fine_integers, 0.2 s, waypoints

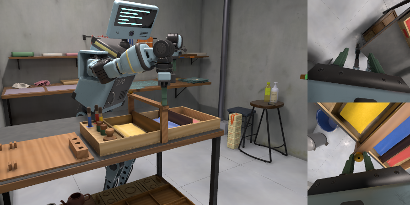R 599 -511 180, 0 0 -100, -36 93 0, 27. L 402 165 257, 0 0 -100, -2 -100 0, 60. Base. Camera 927 -1371 377, -39 90 -21, 92 40 -1
59877,-51138,17957,-5718,30849,14,2728,40230,16456,25682,31398,-270,-41,6013,0,0,0

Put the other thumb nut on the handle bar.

59875,-51135,17958,-5196,30943,10,2355,40225,16467,25680,31398,-269,-40,6013,-2,5,1
